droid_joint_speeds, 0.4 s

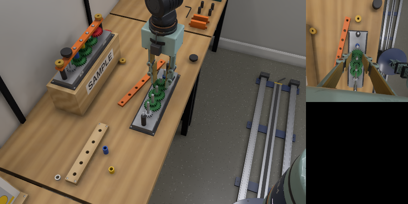R joints 25 40 121 0 19 70, 616 -268 76, 0 0 -100, -100 9 0, 46. Torso joints 155. Camera 379 448 878, 22 -58 -78, -94 -35 0

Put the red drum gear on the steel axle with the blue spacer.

[0.02, -0.10, -0.04, 0.00, 0.15, 0.05, 0.74, 0.000]
